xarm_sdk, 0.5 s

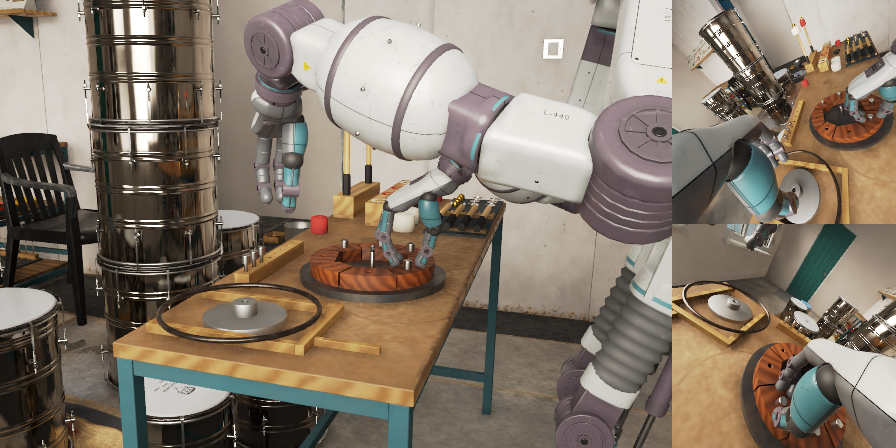R 386 148 68, 1 -1 -100, 100 2 1, 25, tips 22 35 153, 34 80 155, 9 81 154. L 520 401 215, 0 0 -100, -64 76 0, 50, tips 21 -23 153, 29 -93 154, 6 -93 154. Camera 103 1283 390, 34 -91 -22, -94 -35 1
right.set_servo_cartesian([385.9, 147.7, 68.5, 179.2, 0.8, 91.3])
right.set_gripper_position(177)
right.move_thumb(21.5, 35.3, 152.9)
right.move_index(33.7, 80.5, 154.7)
right.move_middle(8.9, 80.6, 154.5)
left.set_servo_cartesian([520.0, 400.6, 215.0, -179.9, -0.2, -139.9])
left.set_gripper_position(356)
left.move_thumb(21.4, -22.8, 152.9)
left.move_index(29.4, -93.0, 154.3)
left.move_middle(5.5, -93.2, 154.3)

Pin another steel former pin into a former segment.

right.set_servo_cartesian([432.4, 149.7, 100.3, 180.0, 0.1, 91.3])
right.set_gripper_position(176)
right.move_thumb(21.3, 35.2, 152.9)
right.move_index(34.2, 81.1, 154.6)
right.move_middle(8.9, 80.4, 154.5)
left.set_servo_cartesian([520.0, 400.6, 215.1, -179.9, -0.2, -139.9])
left.set_gripper_position(358)
left.move_thumb(21.6, -22.6, 152.9)
left.move_index(29.4, -92.4, 154.3)
left.move_middle(5.3, -93.7, 154.3)
